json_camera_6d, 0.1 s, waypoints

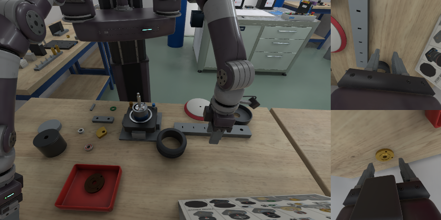R -396 273 360, -19 95 23, 94 24 -24, 71. L 158 83 506, -2 73 68, -6 68 -73, 36. Base. Camera 499, 2 -73 -68
{"right": {"position": [-0.396, 0.273, 0.360], "rotation": [0.284, -0.176, 0.942, 0.940, 0.242, -0.239], "gripper": 0.071}, "left": {"position": [0.158, 0.083, 0.506], "rotation": [0.998, 0.051, -0.033, -0.059, 0.679, -0.732], "gripper": 0.036}, "base": [0.000, 0.000, 0.000]}

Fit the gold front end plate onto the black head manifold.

{"right": {"position": [-0.399, 0.284, 0.363], "rotation": [0.285, -0.177, 0.942, 0.940, 0.242, -0.239], "gripper": 0.071}, "left": {"position": [0.158, 0.083, 0.506], "rotation": [0.999, 0.044, -0.027, -0.050, 0.680, -0.732], "gripper": 0.036}, "base": [0.000, 0.000, 0.000]}
